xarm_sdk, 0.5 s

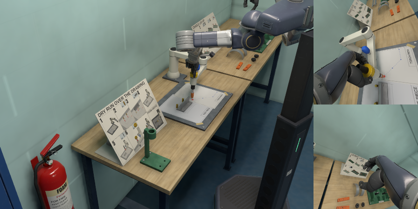R 557 -359 504, 34 0 -94, 94 0 34, 41, tips 15 19 124, 23 74 125, 6 75 125, -10 40 66, -22 39 59. L 500 153 207, 0 0 -100, -79 62 0, 41, tips 15 -19 125, 23 -74 125, 6 -75 125, -10 -43 56, -22 -42 51. Base. Camera -777 1390 1161, 67 -49 -56, -60 -80 0
right.set_servo_cartesian([556.8, -359.3, 504.3, 160.0, -0.1, 90.0])
right.set_gripper_position(360)
right.move_thumb(15.2, 18.8, 124.2)
right.move_index(23.5, 74.4, 125.1)
right.move_middle(6.0, 74.6, 125.2)
right.move_ring(-9.9, 40.3, 65.7)
right.move_little(-21.7, 38.8, 59.3)
left.set_servo_cartesian([500.0, 152.8, 206.9, 180.0, 0.1, -128.1])
left.set_gripper_position(359)
left.move_thumb(15.4, -19.1, 124.5)
left.move_index(23.0, -74.4, 125.1)
left.move_middle(6.5, -74.9, 124.9)
left.move_ring(-10.3, -42.7, 56.2)
left.move_little(-22.0, -41.5, 51.2)
base.move(0.0, 0.0, 0.0)

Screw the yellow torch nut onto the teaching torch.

right.set_servo_cartesian([557.0, -359.2, 504.4, 160.0, -0.1, 90.0])
right.set_gripper_position(359)
right.move_thumb(14.9, 18.3, 124.2)
right.move_index(23.4, 74.2, 125.2)
right.move_middle(6.2, 75.3, 125.3)
right.move_ring(-10.0, 40.2, 65.7)
right.move_little(-21.2, 38.8, 59.5)
left.set_servo_cartesian([499.2, 152.6, 205.1, 179.9, 0.1, -119.2])
left.set_gripper_position(372)
left.move_thumb(15.5, -17.3, 124.4)
left.move_index(23.0, -75.9, 125.1)
left.move_middle(6.5, -76.5, 124.8)
left.move_ring(-10.7, -42.2, 55.7)
left.move_little(-21.3, -40.6, 52.0)
base.move(0.0, -0.1, 0.0)
